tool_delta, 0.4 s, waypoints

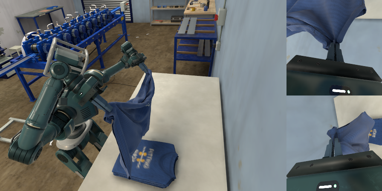R -159 424 522, 68 71 -19, -68 70 19, 5. L -15 541 1012, 58 54 -61, 69 7 72, 3. Base. Camera 1817, -4 58 81, 100 7 0

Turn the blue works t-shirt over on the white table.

R500500500500500500495 L476560446474518506497 B500500500
